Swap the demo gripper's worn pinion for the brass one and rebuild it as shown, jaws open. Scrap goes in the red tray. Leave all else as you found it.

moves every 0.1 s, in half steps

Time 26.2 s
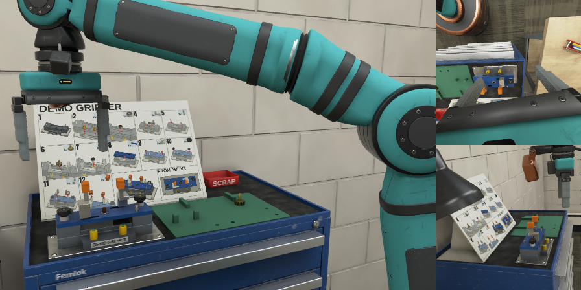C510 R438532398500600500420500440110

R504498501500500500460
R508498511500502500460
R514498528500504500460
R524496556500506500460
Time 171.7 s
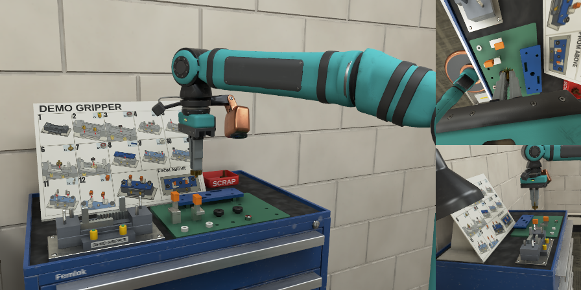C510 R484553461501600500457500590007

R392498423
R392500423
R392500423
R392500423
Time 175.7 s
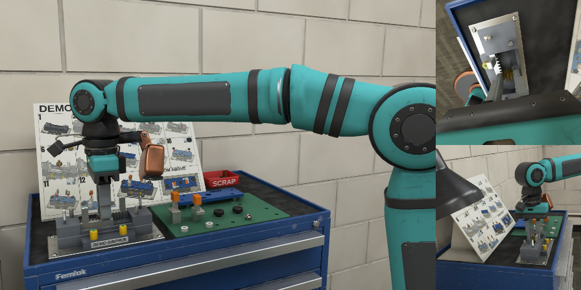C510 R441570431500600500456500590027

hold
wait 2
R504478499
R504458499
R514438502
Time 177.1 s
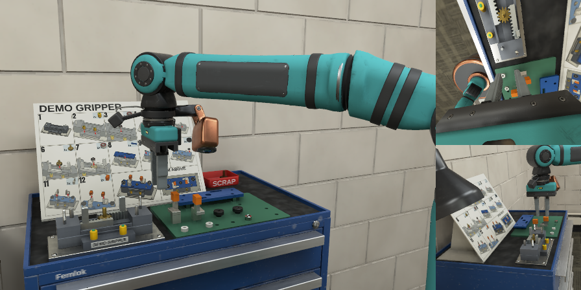C510 R471557441500600499456500590027

R624498537
R624498537
R623498539
R622502539
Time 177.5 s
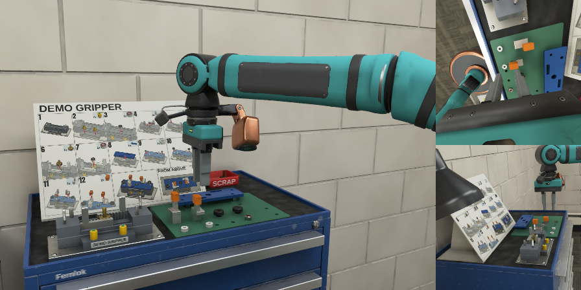C510 R493557447499600499456500590027

R620512537
R610534533
R597556529
R566574520
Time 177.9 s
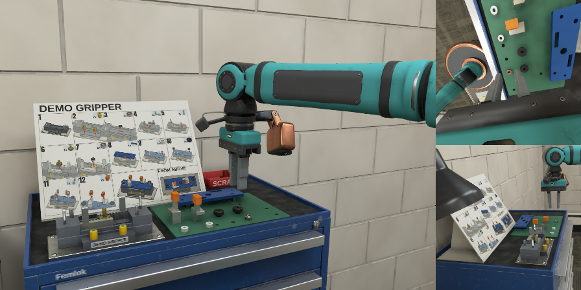C510 R513562454499600499456500590027

R537576512502502498500
R516562504
R506542501
R502520498
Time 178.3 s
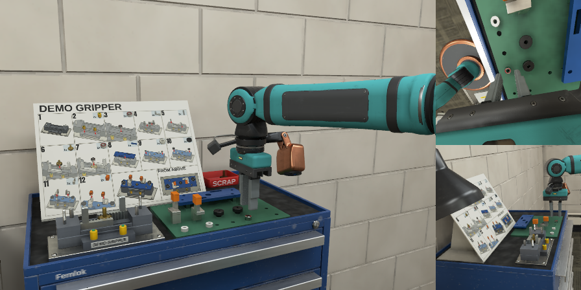C510 R517574455500600500457500590027

hold
hold
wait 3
R500500498
hold
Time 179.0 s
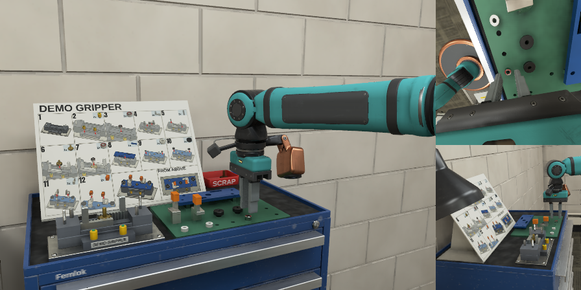C510 R517575455500600500457500590027

hold
R500498498
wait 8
R502504498
R502510498
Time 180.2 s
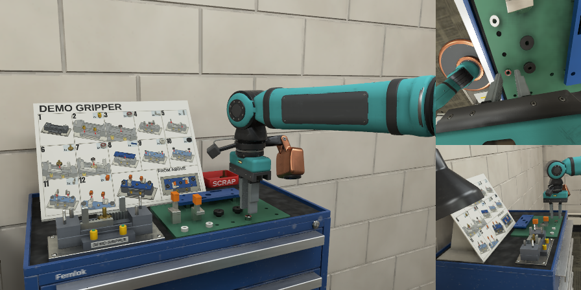C510 R517576455500600500457500590027

R502520498
R500526498
R500520498
hold
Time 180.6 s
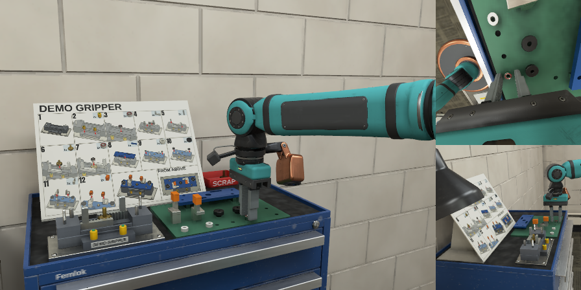C510 R517580455500600500457500590027

hold
hold
R502498498500500500473
hold
